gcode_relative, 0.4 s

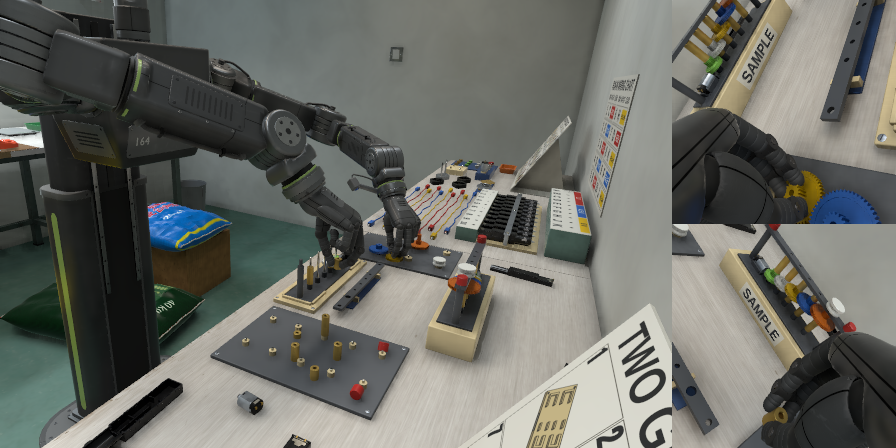R 579 -115 108, 0 -1 -100, 93 38 0, 5, tips 12 31 104, 20 48 105, 5 49 105, -8 35 50, -18 34 45. L 585 171 23, 0 0 -100, -77 64 0, 6, tips 12 -31 104, 20 -49 105, 5 -49 105, -8 -34 51, -18 -33 46. Base. Camera 829 -677 377, -39 86 -33, 90 43 6

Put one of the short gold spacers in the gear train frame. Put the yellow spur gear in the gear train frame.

T1 G91 G1 X0.0 Y0.0 Z0.0 A0.0 B0.0 C0.0 S0.0
T1 M100 (middle) 0.0 -1.0 -0.1
T2 G91 G1 X2.0 Y-9.3 Z3.1 A0.0 B0.0 C0.0 S0.0
T2 M100 (ring) 0.1 -0.9 -0.7
T2 M100 (little) -0.2 -1.0 -0.7
